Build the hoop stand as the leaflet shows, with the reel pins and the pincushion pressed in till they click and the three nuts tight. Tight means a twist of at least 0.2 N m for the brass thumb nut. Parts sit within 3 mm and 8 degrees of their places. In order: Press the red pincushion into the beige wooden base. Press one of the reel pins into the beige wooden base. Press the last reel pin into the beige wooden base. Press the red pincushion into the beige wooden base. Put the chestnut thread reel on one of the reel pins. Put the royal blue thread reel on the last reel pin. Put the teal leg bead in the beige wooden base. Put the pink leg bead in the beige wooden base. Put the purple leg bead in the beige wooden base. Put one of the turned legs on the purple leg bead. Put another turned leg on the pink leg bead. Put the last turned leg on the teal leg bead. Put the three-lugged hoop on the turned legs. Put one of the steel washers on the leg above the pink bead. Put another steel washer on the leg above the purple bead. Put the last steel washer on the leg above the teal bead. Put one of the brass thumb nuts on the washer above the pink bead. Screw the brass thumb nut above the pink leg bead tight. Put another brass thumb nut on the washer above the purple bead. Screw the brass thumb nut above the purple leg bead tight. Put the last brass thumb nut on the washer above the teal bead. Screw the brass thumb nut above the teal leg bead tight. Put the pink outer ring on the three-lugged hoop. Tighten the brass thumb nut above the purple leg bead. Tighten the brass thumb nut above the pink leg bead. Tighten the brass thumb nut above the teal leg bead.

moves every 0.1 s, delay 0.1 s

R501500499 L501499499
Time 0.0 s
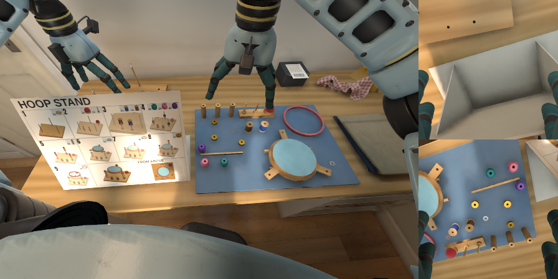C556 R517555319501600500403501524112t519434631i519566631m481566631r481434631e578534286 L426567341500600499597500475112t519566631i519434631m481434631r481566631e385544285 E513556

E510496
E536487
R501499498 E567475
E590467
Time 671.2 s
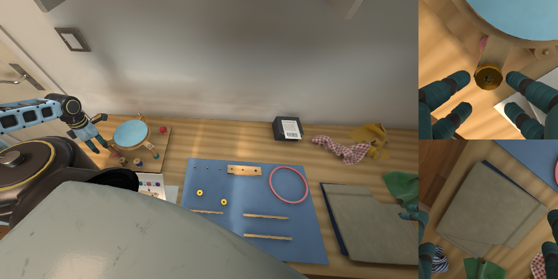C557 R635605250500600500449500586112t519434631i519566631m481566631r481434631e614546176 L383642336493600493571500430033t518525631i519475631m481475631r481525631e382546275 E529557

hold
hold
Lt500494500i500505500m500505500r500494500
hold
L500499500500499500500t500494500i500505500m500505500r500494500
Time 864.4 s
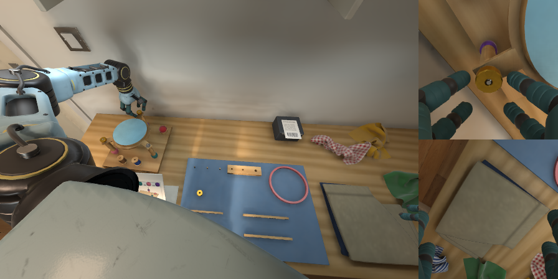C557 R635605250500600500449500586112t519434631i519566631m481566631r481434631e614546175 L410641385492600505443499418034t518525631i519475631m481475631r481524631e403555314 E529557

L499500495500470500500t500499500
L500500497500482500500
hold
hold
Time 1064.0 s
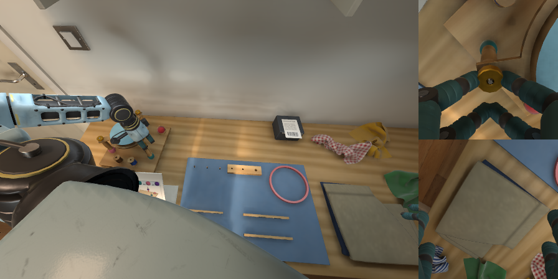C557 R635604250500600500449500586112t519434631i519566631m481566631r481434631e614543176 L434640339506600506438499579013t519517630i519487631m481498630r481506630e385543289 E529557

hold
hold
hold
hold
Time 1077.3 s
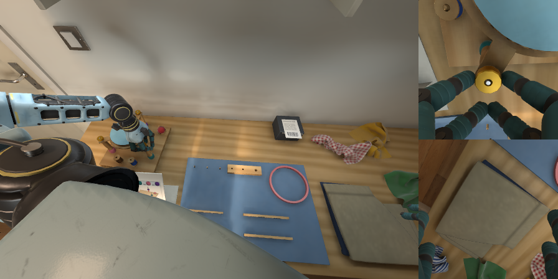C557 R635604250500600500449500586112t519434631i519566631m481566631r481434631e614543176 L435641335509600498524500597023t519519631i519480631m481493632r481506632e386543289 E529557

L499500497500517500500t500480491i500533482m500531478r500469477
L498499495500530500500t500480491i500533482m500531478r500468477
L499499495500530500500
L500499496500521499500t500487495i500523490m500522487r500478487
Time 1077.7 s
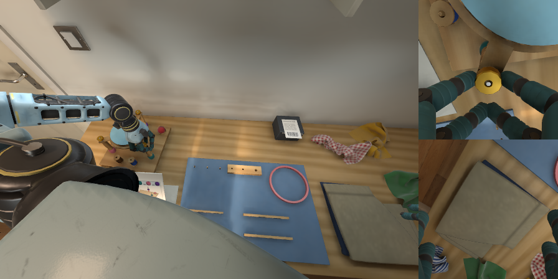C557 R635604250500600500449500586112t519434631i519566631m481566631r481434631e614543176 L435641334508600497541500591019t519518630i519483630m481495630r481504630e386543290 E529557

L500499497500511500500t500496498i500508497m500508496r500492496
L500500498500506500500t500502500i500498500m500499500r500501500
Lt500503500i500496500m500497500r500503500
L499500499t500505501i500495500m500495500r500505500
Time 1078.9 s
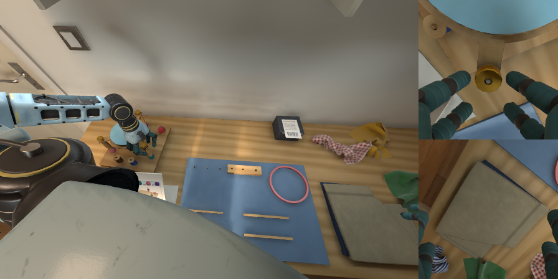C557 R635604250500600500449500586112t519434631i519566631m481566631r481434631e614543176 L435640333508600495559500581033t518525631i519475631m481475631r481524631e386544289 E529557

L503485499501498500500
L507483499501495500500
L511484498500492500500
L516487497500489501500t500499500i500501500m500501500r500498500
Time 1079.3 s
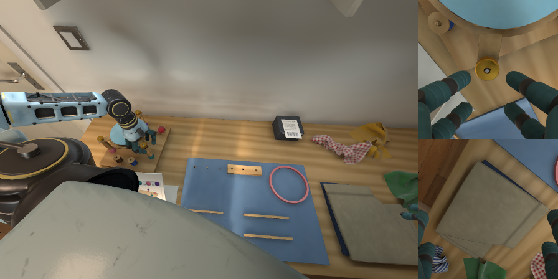C557 R635604250500600500449500586112t519434631i519566631m481566631r481434631e614543176 L436635333508600496557499582033t518525631i519475631m481475631r481525631e385543287 E529557

L520491496500486501500r500499500
L524494495500483501500
L527496495500481501500
L529497496500481501500r500499500
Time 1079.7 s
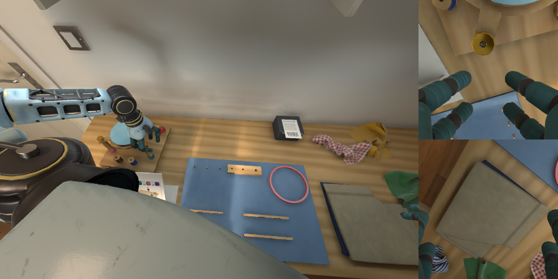C557 R635604250500600500449500586112t519434631i519566631m481566631r481434631e614543176 L443631332507600497542500591032t518524631i519476631m481476631r481524631e386543289 E529557

L529496497501481501500
L529496498501480501500m500501500
L530497496501480501500t500496499i500505499m500506499r500494499
L532499494500480501500t500499500i500501500m500501500r500499500
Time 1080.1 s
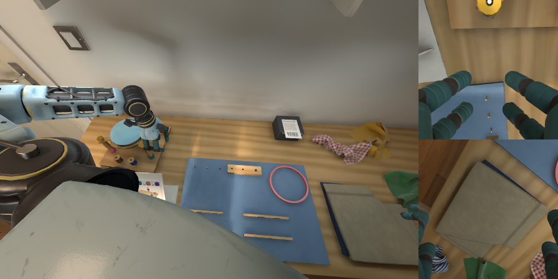C557 R635604250500600500449500586112t519434631i519566631m481566631r481434631e614543176 L453630331506600499519500598031t518524631i519476631m481476631r481523631e389546296 E529557

L536501492500480501500m500499500r500501500
L540502491500480501500
L543504490500481500500
L544505489500481500500t500501500
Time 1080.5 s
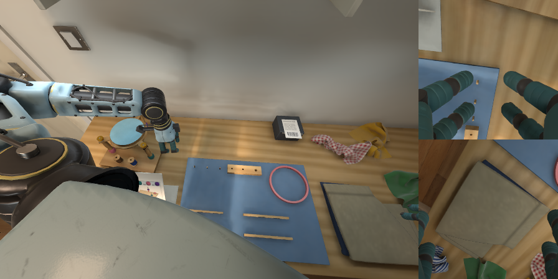C557 R635604250500600500449500586112t519434631i519566631m481566631r481434631e614543176 L466630329504600501494500600029t518522631i519478631m481477631r481522631e395550306 E529557

L545505488499480500500e535515533
L546505487499480500500e539515532
L546505487500480500500e542515529
L545506487500480500500e543516525
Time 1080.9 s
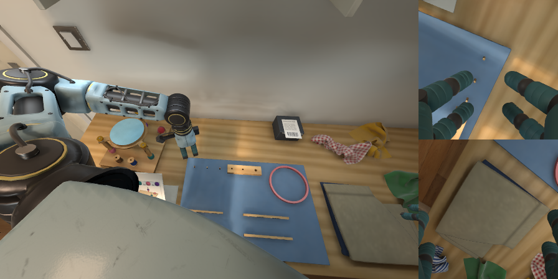C557 R635604250500600500449500586112t519434631i519566631m481566631r481434631e614543176 L482632325503600501470500595030t518523631i519477631m481477631r481523631e407556318 E529557

L544506487500480500500
L543506487500481500500
L543505487500481500500
L544505487500480500500
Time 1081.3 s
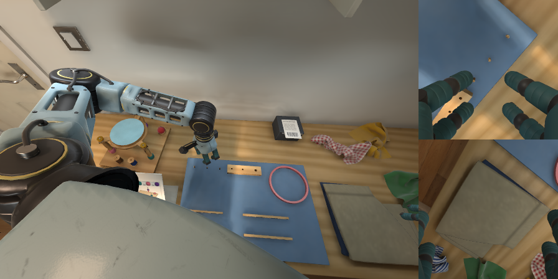C557 R635604250500600500449500586112t519434631i519566631m481566631r481434631e614543176 L498635320501600501447500585030t518523631i519477631m481477631r481523631e423562326 E529557

L545505488500480500500
L546505488500480499500
L546506489500481499500
L544507489500481499500e546511499
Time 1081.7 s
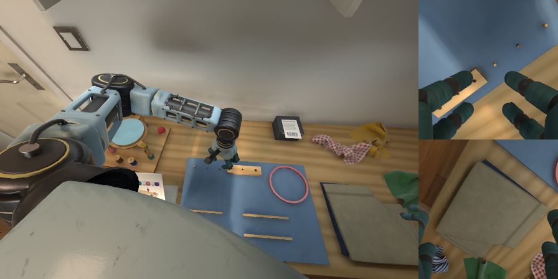C557 R635604250500600500449500586112t519434631i519566631m481566631r481434631e614543176 L514637316500600501428499569030t518523631i519477631m481477631r481523631e441568329 E529557

L543508489500480499500
L542508488500480499500
L540509487500480499500
L538510487501481499500
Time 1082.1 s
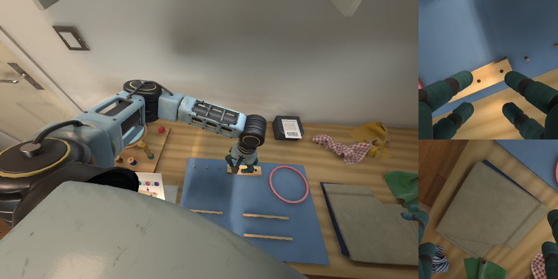C557 R634604250500600500449500586112t519434631i519566631m481566631r481434631e613543176 L531640312499600501413499549030t518523631i519477631m481477631r481523631e457572327 E529557

L537510486501481499500
L538509486501481499500
L538509487500480499500
L538510488500480499500
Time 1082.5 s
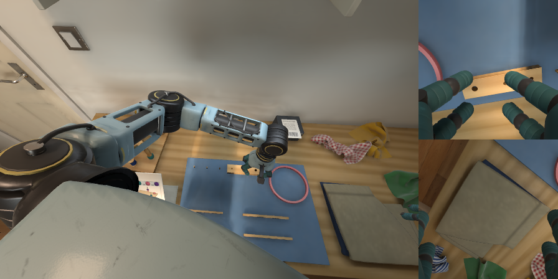C557 R634604250500600500449500586112t519434631i519566631m481566631r481434631e613543176 L545643307499600501404499527030t518523631i519477631m481477631r481523631e472577322 E529557

L536510489500481499500
L534508489501482499500
L529506491501484499500
L524504493501487498500
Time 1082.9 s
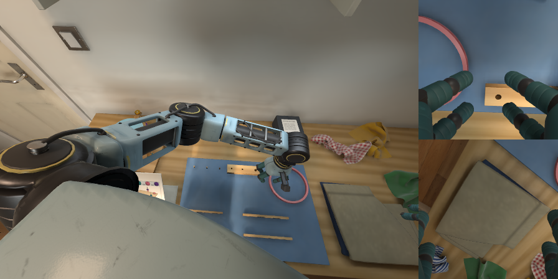C557 R634604250500600500449500586112t519434631i519566631m481566631r481434631e613543176 L558647302498600500400498503030t518523631i519477631m481477631r481523631e485579313 E529557

L517503496501491498500
L511502498501494499500
L505501499
hold
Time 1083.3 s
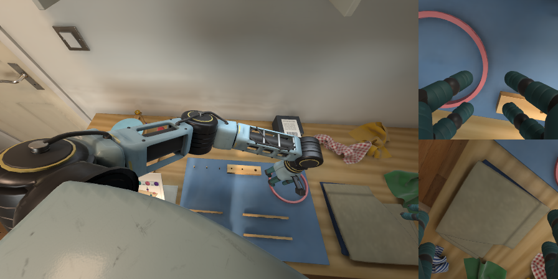C557 R634604250500600500449500586112t519434631i519566631m481566631r481434631e613543176 L566648300499600501401499489030t518523631i519477631m481477631r481523631e492579307 E529557

L499499500500500499500
L499499500
hold
L499500499
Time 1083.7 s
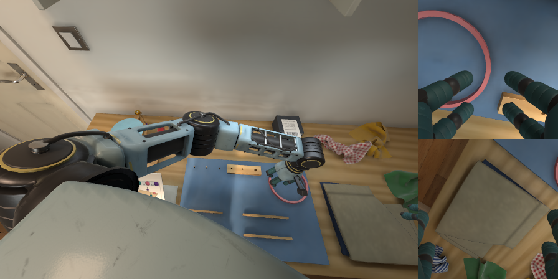C557 R634604250500600500449500586112t519434631i519566631m481566631r481434631e613543176 L567649300499600501401499488030t518523631i519477631m481477631r481523631e492579307 E529557

R499504499e501505501 L498505499e502502500
R499513499e501514501 L498513499e502510501
R498521500e501522501 L498521500e502519500
R498526500e501525501 L499526500e502524499
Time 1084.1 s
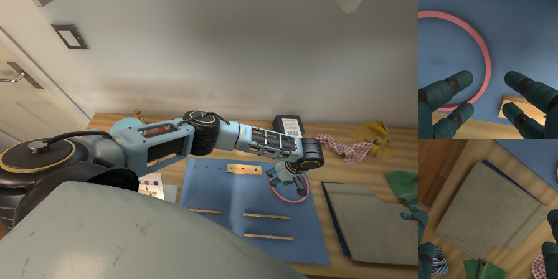C557 R634604250500600500449500586112t519434631i519566631m481566631r481434631e613542176 L567649300499600501401500488030t518523631i519477631m481477631r481523631e493577307 E529557

R499526500e501526501 L499525500e502525498
R499521499e500525501 L499521500e501523500
R498512499e500517501 Le501515500
R498504499 L498504500
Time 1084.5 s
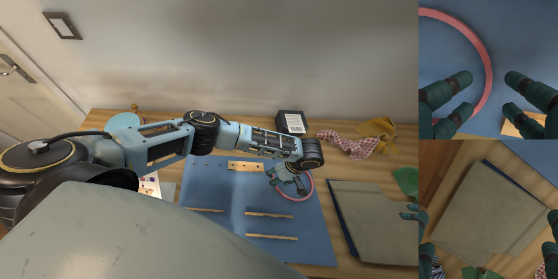C557 R634604250500600500449500586112t519434631i519566631m481566631r481434631e613542176 L567649300499600501401499488030t518523631i519477631m481477631r481523631e492577307 E529557

hold
hold
hold
L499500499
Lt500498500i500501500m500502500r500499500
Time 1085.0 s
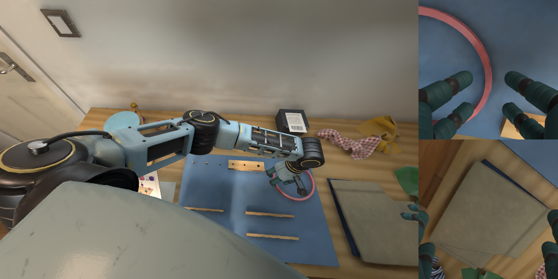C557 R634604250500600500449500586112t519434631i519566631m481566631r481434631e613543176 L567649300499600501401500488030t518523631i519477631m481477631r481523631e492578307 E529557

L499503499t500497499i500505499m500505499r500494499
L499508499t500498500i500501500m500501500r500498500
L499512499t500495499i500507498m500507498r500492498
L499514500t500499501i500501501m500501501r500499501
L499513500t500497499i500506498m500507498r500493498
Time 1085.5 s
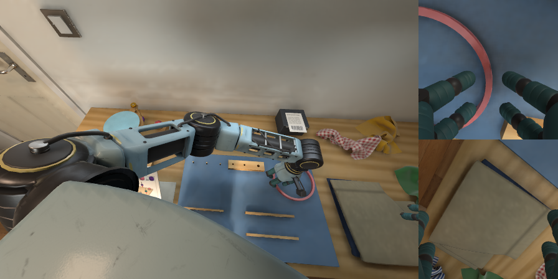C557 R634604250500600500449500586112t519434631i519566631m481566631r481434631e613543176 L567651300499600501401499488023t518520630i519480630m481480630r481519630e493579306 E529557

L500512500t500500501i500499501m500499501r500502501
L500510499
L499508498
L498506499
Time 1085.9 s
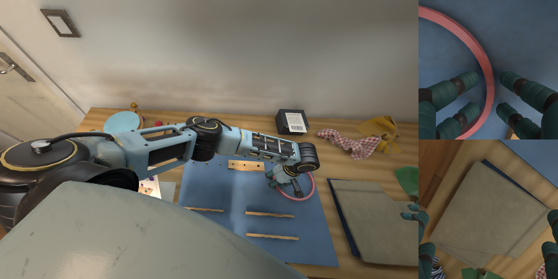C557 R634604250500600500449500586112t519434631i519566631m481566631r481434631e613543176 L567656300499600501401499488020t518519631i519483630m481483630r481517631e494581304 E529557

L498504500
hold
L499502500
Lt500501500
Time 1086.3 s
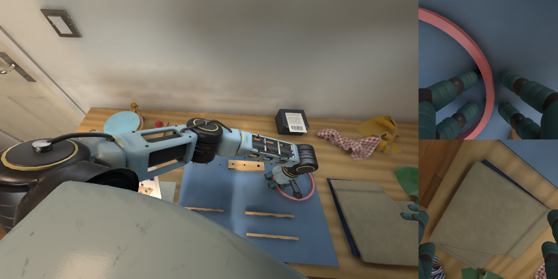C557 R634604250500600500449500586112t519434631i519566631m481566631r481434631e614543176 L567657300499600501401499488021t518519631i519482631m481481631r481519631e494581303 E529557

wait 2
Lt500498499i500503499m500503499r500496499
L499502501t500491497i500513496m500513496r500486495
Lt500485494i500522491m500522491r500477490
Lt500485494i500522490m500522490r500475489
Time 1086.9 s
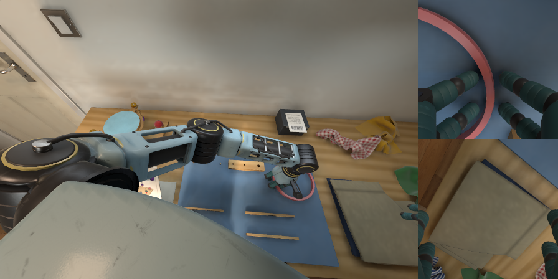C557 R634604250500600500449500586112t519434631i519566631m481566631r481434631e614543176 L567658300499600501401499488015t518516630i519485630m481485630r481518630e495581303 E529557

hold
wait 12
L498499500
hold
hold
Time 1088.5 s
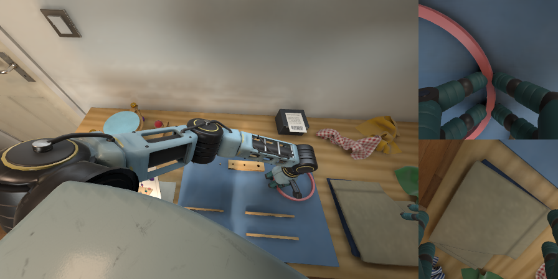C557 R634604250500600500449500586112t519434631i519566631m481566631r481434631e613543176 L567658300499600501401500488002t519510628i519492628m481491628r481510628e494581303 E529557

hold
L498497500
L498496500
L499494501
L499494501
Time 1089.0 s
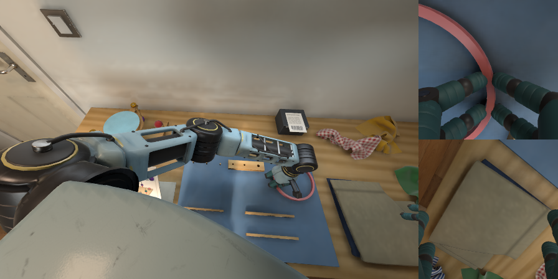C557 R634604250500600500449500586112t519434631i519566631m481566631r481434631e613543176 L567657300499600501401499488002t519510628i519492628m481491628r481510628e494581303 E529557

L499492500
L498492499
L498492498
L499492498
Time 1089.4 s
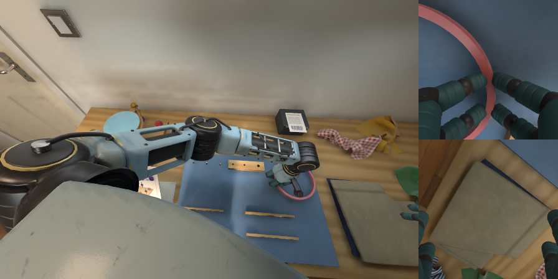C557 R634604250500600500449500586112t519434631i519566631m481566631r481434631e613543176 L567655300499600501401500488002t519510628i519492628m481491628r481510628e493580304 E529557

L499494499
hold
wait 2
R498497500 L499497500
R498490500e501492501 L499491500e502489500
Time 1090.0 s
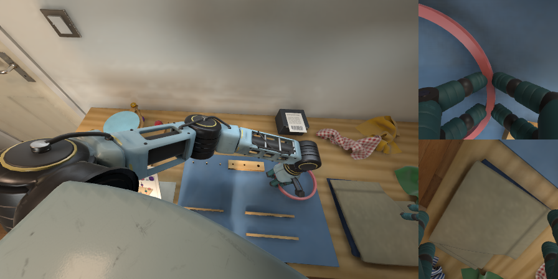C557 R634604250500600500449500586112t519434631i519566631m481566631r481434631e613543176 L567653300499600501401499488002t519510628i519492628m481491628r481510628e493580305 E529557

R498481500e501483501 L499482499e502481500
R499474499e500477501 L498474499e501475500
R498471499e500475501 L498470499e500474500
R499472499e501475501 L498472500e501474499
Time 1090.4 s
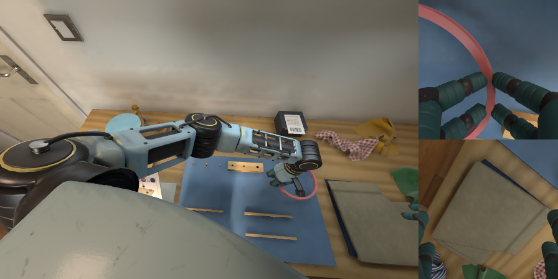C557 R634603250500600500449500586112t519434631i519566631m481566631r481434631e613543176 L567652300499600501401499488002t519510628i519492628m481491628r481510628e493579305 E529557

R498478500e501475502 L498478500e502475497
R499487500
L499495499
hold
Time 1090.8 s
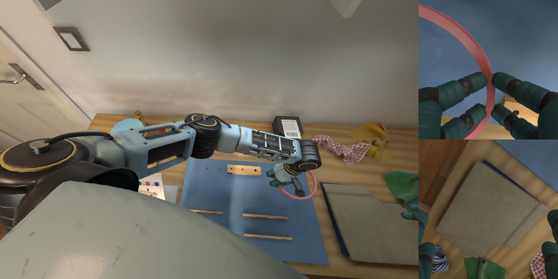C557 R634604250500600500449500586112t519434631i519566631m481566631r481434631e613543176 L567653300499600501401499488002t519510628i519492628m481491628r481510628e493580305 E529557

hold
hold
hold
L496497500
L494496501
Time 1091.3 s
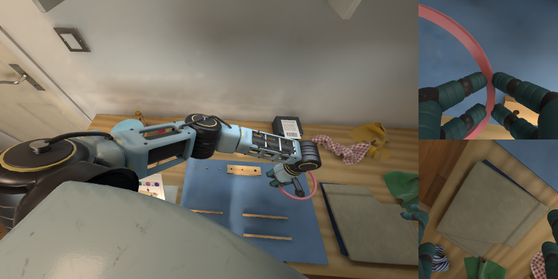C557 R634604250500600500449500586112t519434631i519566631m481566631r481434631e613543176 L567653300499600501401499488002t519510628i519492628m481491628r481510628e493580305 E529557

L492495503
L490493505
L487491506
L484489507
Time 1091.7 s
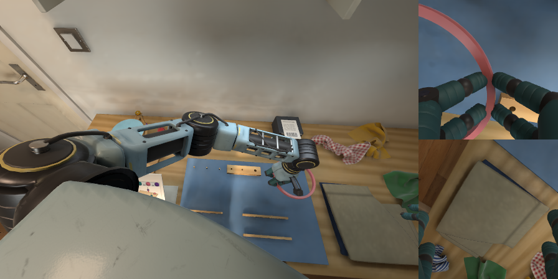C557 R634604250500600500449500586112t519434631i519566631m481566631r481434631e613543176 L565652301500600501401500488002t519510628i519492628m481491628r481510628e491580308 E529557

L480487509
L476485511
L473485513
L473485514500501500500
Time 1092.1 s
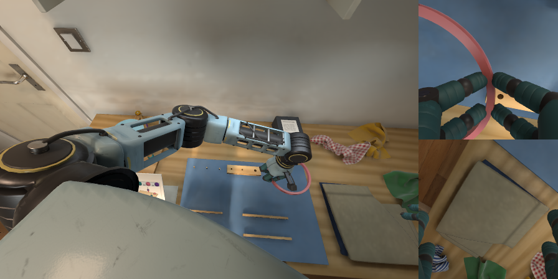C557 R634604250500600500449500586112t519434631i519566631m481566631r481434631e613543176 L559647304500600501401500488002t519510628i519492628m481491628r481510628e484579314 E529557

L471485515
L469485516500502501500
L465487517500504501500e469491517
L462489517499505501500e466491517
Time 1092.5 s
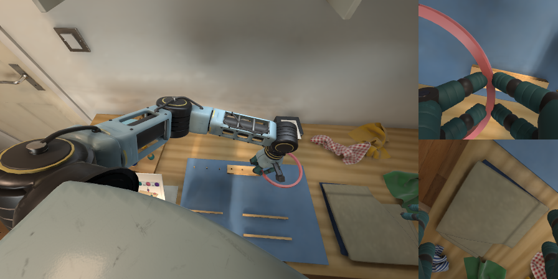C557 R634604250500600500449500586112t519434631i519566631m481566631r481434631e613543176 L549642310500600501401500489002t519510628i519492628m481491628r481510628e474578320 E529557

L460491517499505500500
L460492517500506501500
L459493517500507501500
L459494517500507501500t500492497m500517491r500482491
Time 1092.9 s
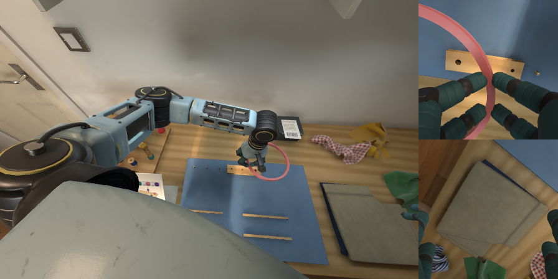C557 R634604250500600500449500586112t519434631i519566631m481566631r481434631e613543176 L536638316500600501400500496002t519510628i519492628m481491628r481510628e460575326 E529557

L458494518499507500500
L458493518499507500500
L457493518500507501500
L457493517500507501500
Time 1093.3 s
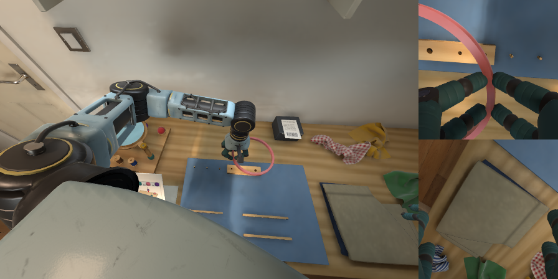C557 R634604250500600500449500586112t519434631i519566631m481566631r481434631e613543176 L521636323501600501400501505002t519510628i519492628m481491628r481510628e445572328 E529557

L456493518500508501500
L456493518500508500500e461483495
L456493518500507500500
L456494517500507501500
